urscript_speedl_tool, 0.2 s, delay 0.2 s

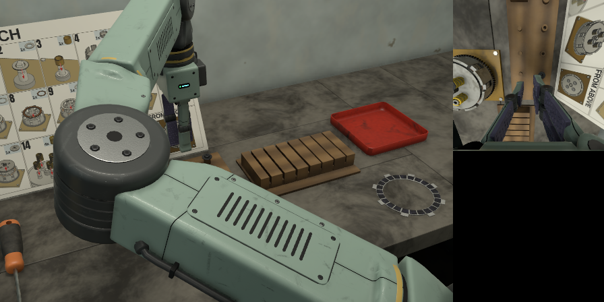R -89 438 675, 0 100 -1, -38 1 92, 17. Base. Camera 538, -1 57 82, 100 3 0

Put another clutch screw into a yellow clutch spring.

speedl(in_tool([0.001, 0.043, 0.085, 0.00, -0.01, 0.02]), a=5)
rq_move(212)
set_base([0.000, 0.000, 0.00])
